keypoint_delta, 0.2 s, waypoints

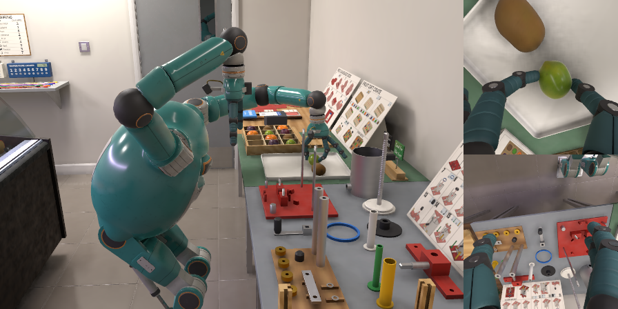R 2 321 1100, 0 100 0, 5 0 100, 126, tips 0 -75 146, 12 74 147, -12 74 147. L 338 584 1604, 7 100 -5, -82 9 57, 89, tips 0 50 145, 12 -9 143, -12 -103 128. Base. Camera 629, -1 33 94, 100 2 0

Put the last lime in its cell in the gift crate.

R500500500 L500468501511499492487501510t500490500i500511495m500500500 B500500500
